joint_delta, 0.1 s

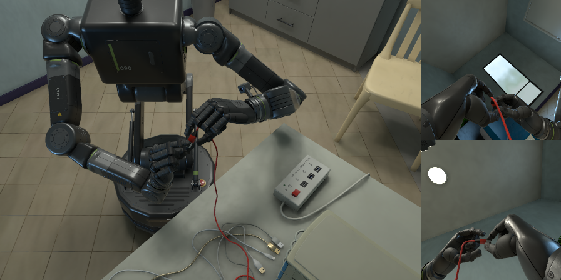R joints 66 -3 -82 65 -122 -76 -145, 482 176 276, 1 80 59, 28 -57 77, 0, tips 16 39 124, 17 55 125, 7 44 67, -10 42 60, -22 41 54. L joints 30 53 3 119 121 -46 -48, 464 194 291, 48 -72 -51, -13 52 -85, 20, tips 15 -21 125, 15 -68 125, 6 -43 74, -10 -40 66, -22 -40 59. Torso joints 181. Camera 942 224 826, -65 1 -76, 1 100 0

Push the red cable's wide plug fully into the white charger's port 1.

Rt501505499i501496499m500500500r500500500l500500500 L502497495500496502499498t500497499i500499500m500500500r500500501l501501500
